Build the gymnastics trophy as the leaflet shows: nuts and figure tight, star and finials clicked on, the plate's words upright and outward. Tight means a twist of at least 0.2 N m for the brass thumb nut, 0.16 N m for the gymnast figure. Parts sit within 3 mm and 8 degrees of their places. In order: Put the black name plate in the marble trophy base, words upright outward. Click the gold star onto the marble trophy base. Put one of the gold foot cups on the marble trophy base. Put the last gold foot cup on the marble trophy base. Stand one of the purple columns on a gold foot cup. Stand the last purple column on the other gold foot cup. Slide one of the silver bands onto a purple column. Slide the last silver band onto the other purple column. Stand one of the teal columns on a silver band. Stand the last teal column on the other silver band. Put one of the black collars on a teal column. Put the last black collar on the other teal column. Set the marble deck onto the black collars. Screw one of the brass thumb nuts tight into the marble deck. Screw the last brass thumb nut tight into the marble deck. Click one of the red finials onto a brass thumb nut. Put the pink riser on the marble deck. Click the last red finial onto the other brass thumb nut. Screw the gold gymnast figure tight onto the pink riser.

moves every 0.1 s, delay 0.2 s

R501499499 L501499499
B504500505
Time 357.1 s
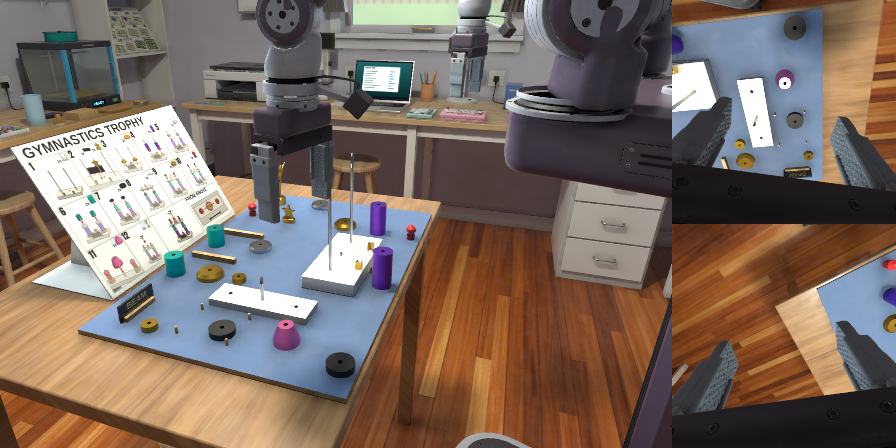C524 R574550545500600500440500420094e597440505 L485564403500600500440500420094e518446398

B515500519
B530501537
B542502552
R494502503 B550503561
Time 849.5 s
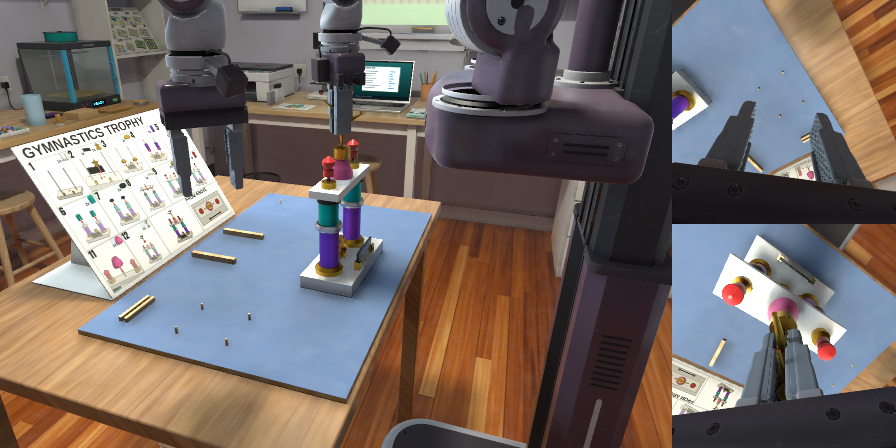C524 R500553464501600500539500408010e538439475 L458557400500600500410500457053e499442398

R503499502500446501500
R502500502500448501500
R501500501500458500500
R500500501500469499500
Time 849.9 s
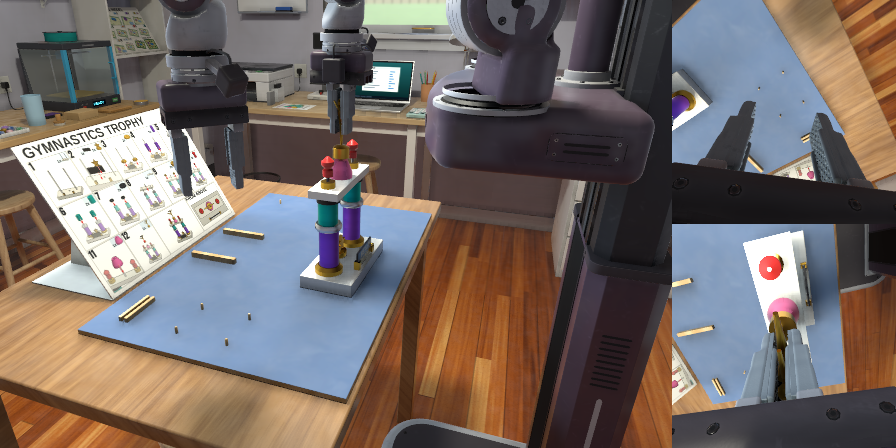C524 R500553464499600500596500471010e538438475 L459557400500600500410500457053e499442398

R500500501500483500500
hold
hold
R501499501
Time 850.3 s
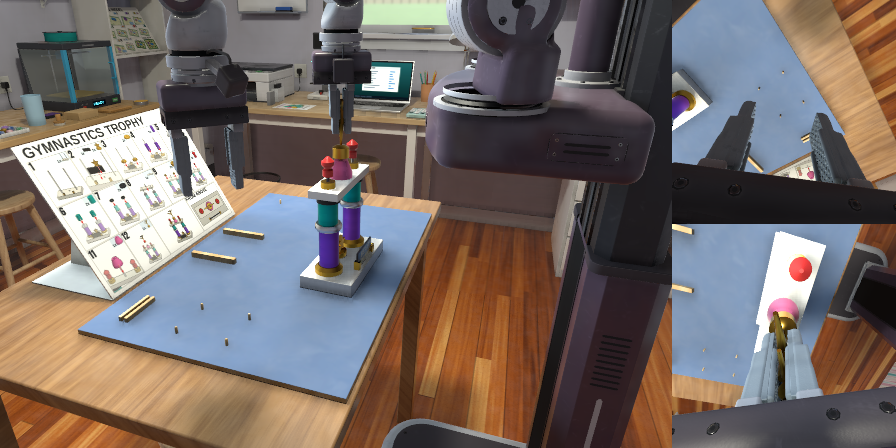C524 R500553464500600500600500509010e538439475 L459557400500600500410500457053e499442399

R501498501501500500500
R501498500502500500500
R501498500503500501500
R501498500
hold
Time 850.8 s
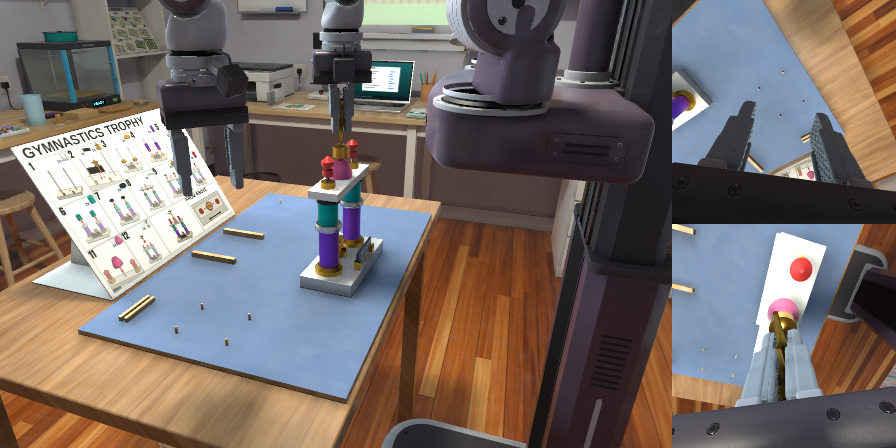C524 R500553464500600501600500509010e538438475 L459557400500600500410500457053e499442399

hold
hold
R501499500500504500500
R501499500500509500500
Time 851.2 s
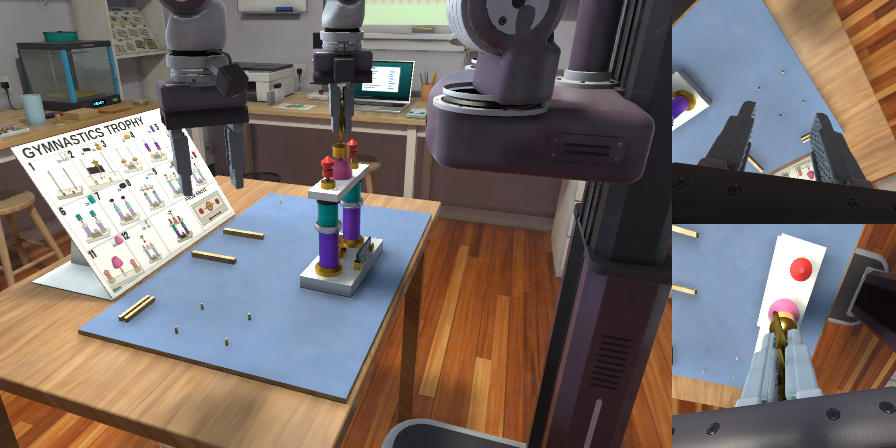C524 R500553464500600503600500509010e539438475 L459557400500600500410500457053e499442399

R501499501500513500500
R501499501500516500500
R501499501500518500500
R501499500500518501500
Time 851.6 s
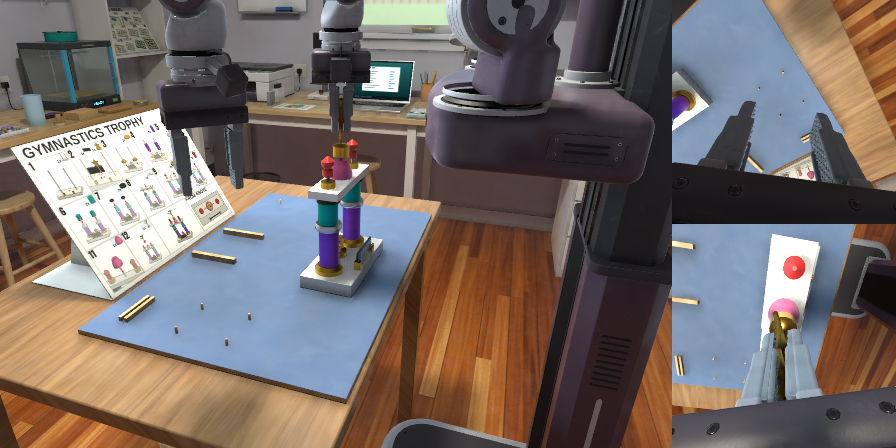C524 R500553464501600503600500495010e538438475 L459557400500600500410500457053e499442399

R501499500500518501500
R501499501500518500500
R500500501500518500500
R500500500500518500500
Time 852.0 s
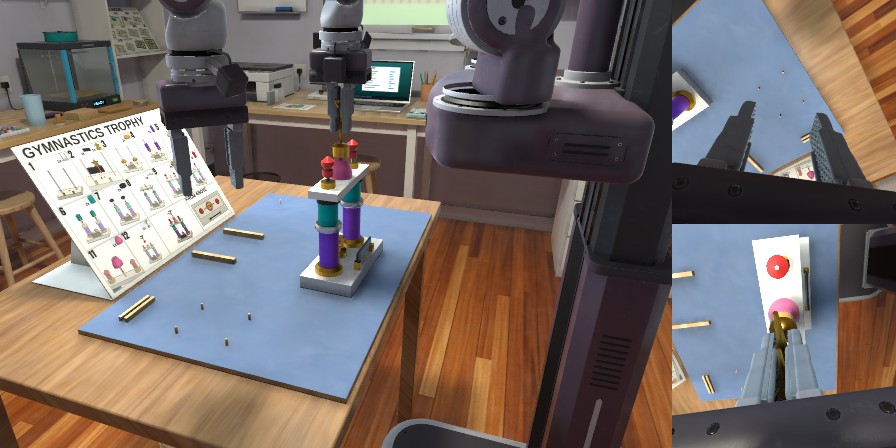C524 R500553464500600503596500472010e538438475 L459557400500600500410500457053e499442399

R500499501500518500500
R500499501500518500500
R500499501500518501500
R500499500500518501500
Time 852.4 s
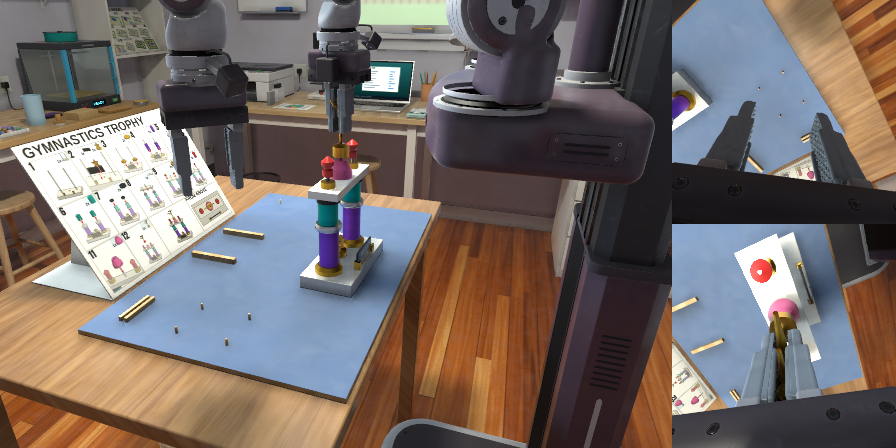C524 R500553464502600502583499445010e538439475 L459557400500600500410500457053e499442399

R500499501500518501500
R500499501500519500500
R500499501500519501500
R500499501500518501500
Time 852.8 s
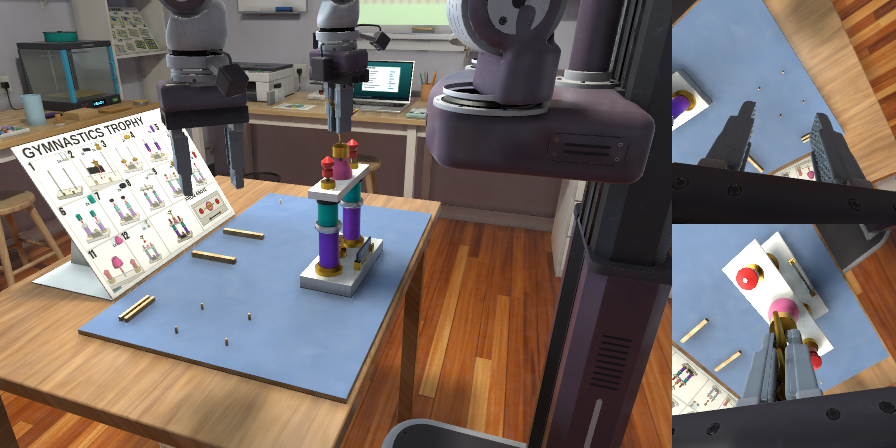C524 R500553464503600502565500424010e537439475 L459557400500600500410500457053e499442399

R500500501500517501500
R500500501500518501500
R500499501500518501500
R500499501500518500500
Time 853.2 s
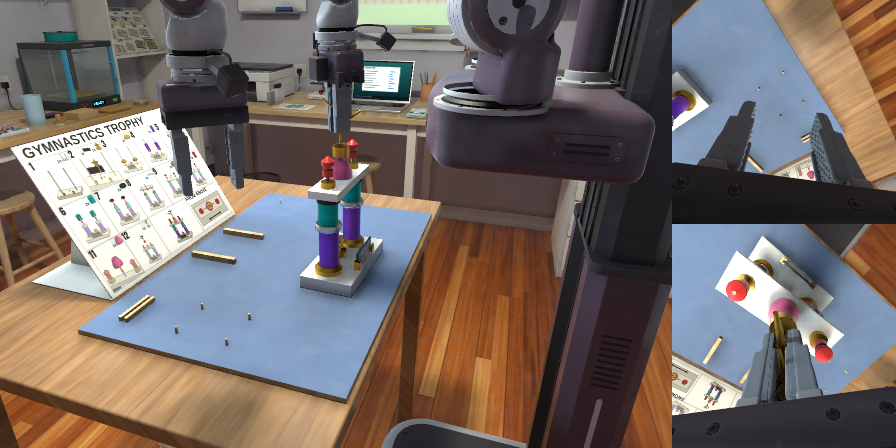C524 R500553464503600501543500410010e537439475 L459557400500600500410500457053e499442399

R500499501501518500500
R500500501501518501500
R500500501500514501500
R500499501500510501500
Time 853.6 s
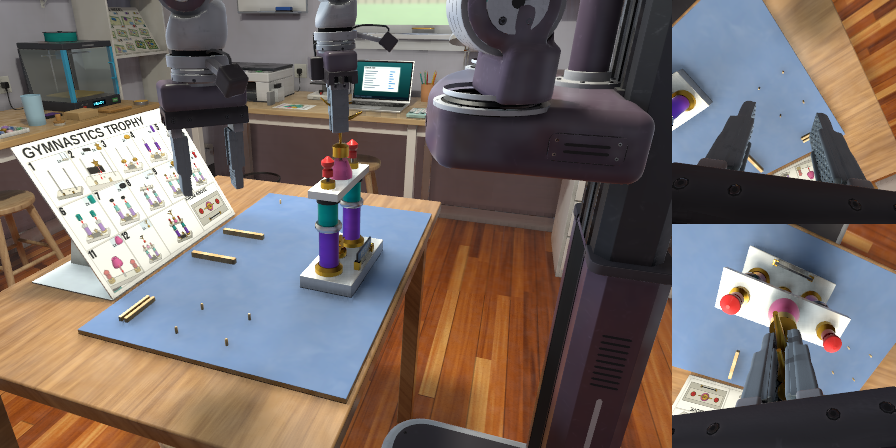C524 R499553464504600501517500401010e537439475 L459557400500600500410500457053e499442399

R500499501500505501500
R500499501500502501500
hold
hold
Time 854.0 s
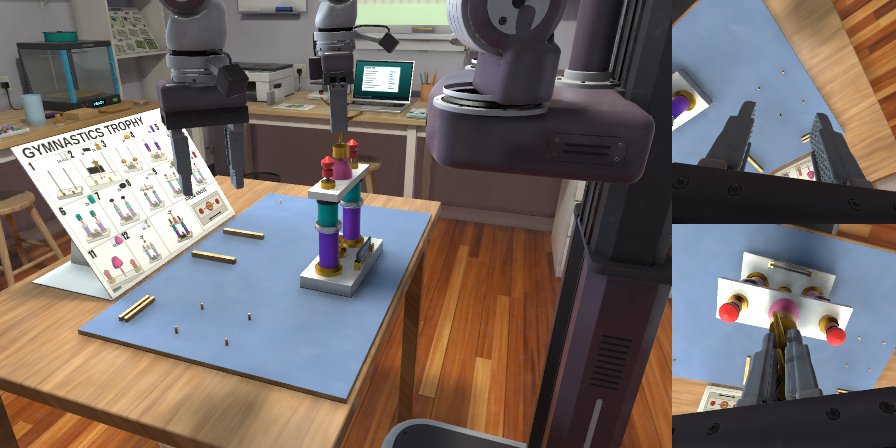C524 R499553465504600500504500400010e537439475 L459557400500600500410500457053e499442399

R500500501
hold
R500501501500500501500
R500502501
R500502501
R500501501500500501500
hold
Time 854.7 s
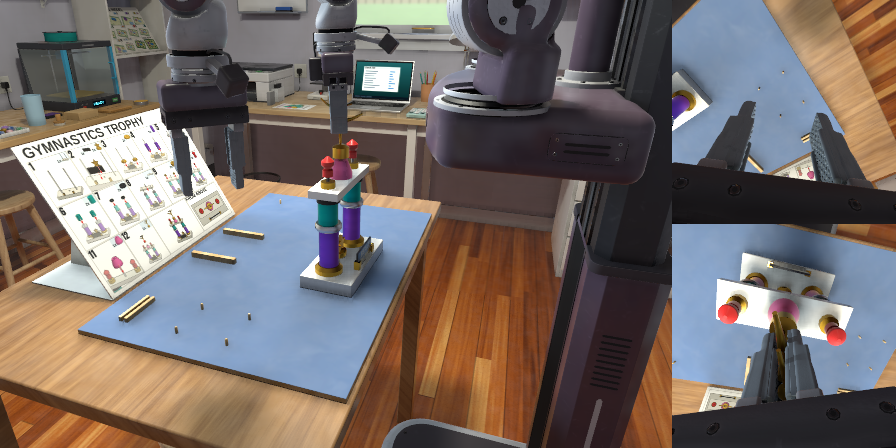C524 R500553465504600500503500400010e536439476 L459557400500600500410500457053e499442399

hold
R499501501501505501500
R499501501501510501500
R499501501500514501500
R499501501500516501500
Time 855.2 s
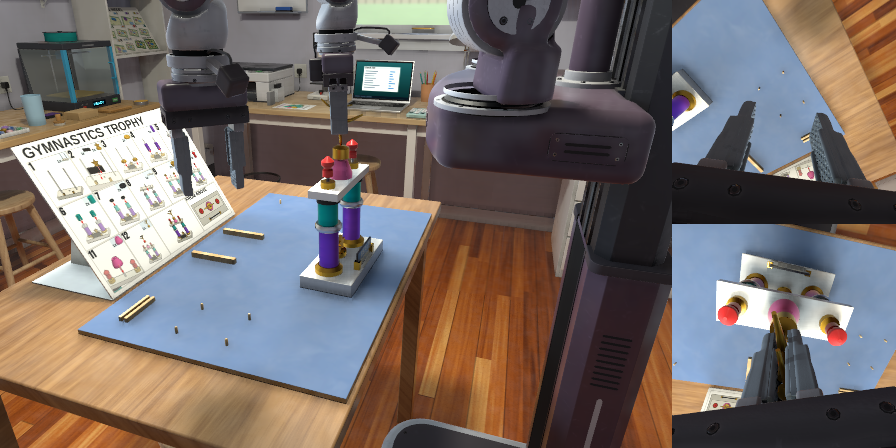C524 R500554465503600500502500400010e536439476 L459557400500600500410500457053e499442399

R500501501500517501500
R500501501500517501540
R500501501500511501540
R500501501500504500540
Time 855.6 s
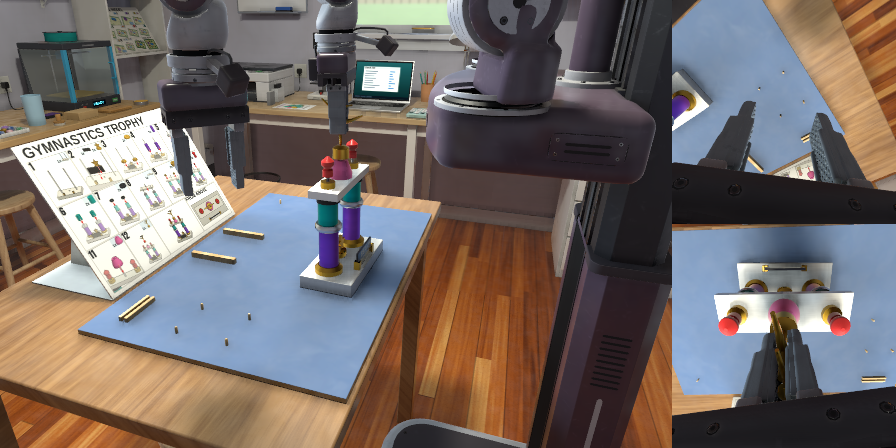C524 R500554465503600499481500402010e536439476 L459557400500600500410500457053e499442399

R501499501500500500540
R502499500500500500536
hold
R502499500500499501500
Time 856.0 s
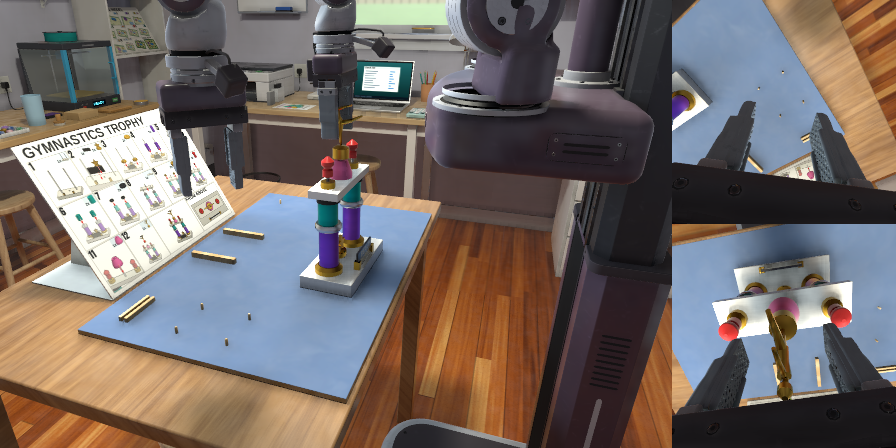C524 R499554465503600499468500405071e536440476 L458557400500600500410500457053e499442399

R503498500501493502500
R504497500501486503500
R504497500500480502500
R502498500500475501500
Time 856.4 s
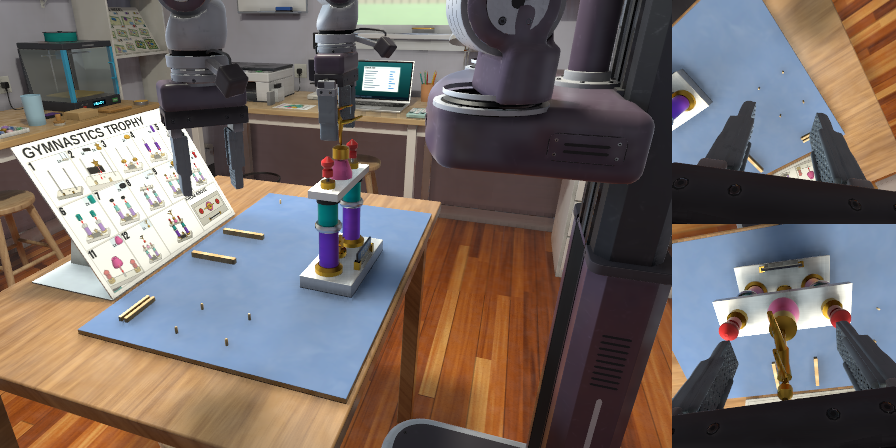C524 R499554465502600500472500404094e537439476 L458557400500600500410500457053e499442399

R501500501500464500500
R501500501500455500500
R501500501500450500500
R501499500500449500500
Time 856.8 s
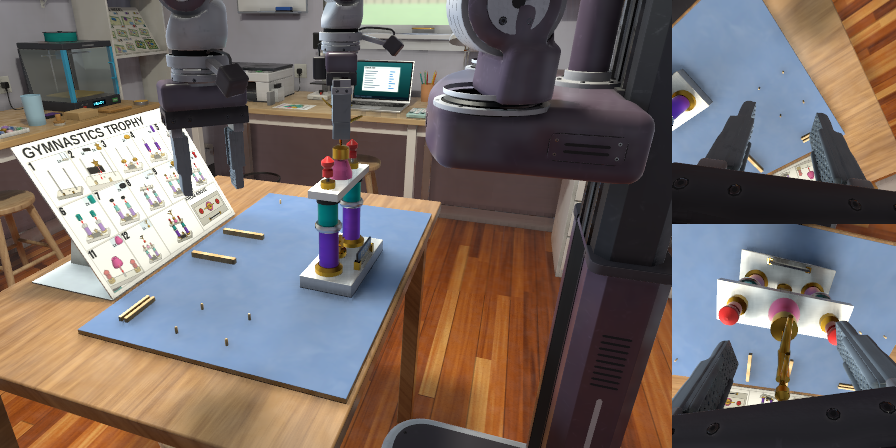C524 R500553465500600500502500400094e538439476 L459557400500600500410500457053e499442399

R502499500500449500500
R502500500500449500500
R501500501500449500500
R501499501500449500500
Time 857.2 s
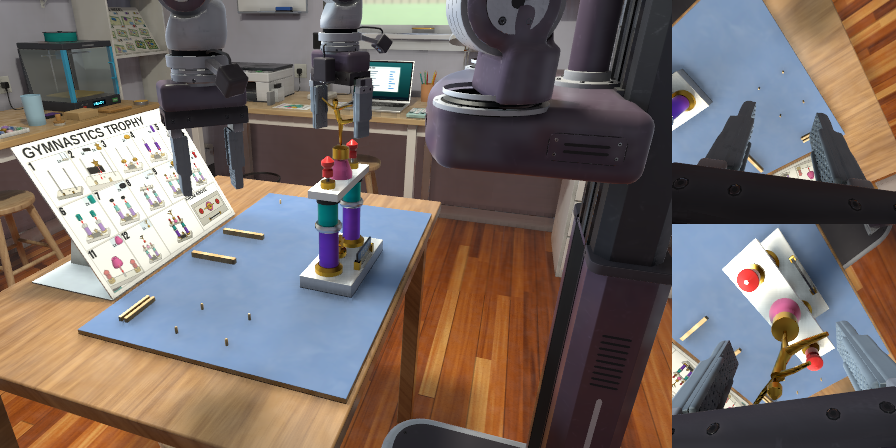C524 R500553465500600500568500427094e538439476 L459557400500600500410500457053e499442399

R501499500500450500500
R502499500500450501500
R502500500500449501500
R502500501500449500500
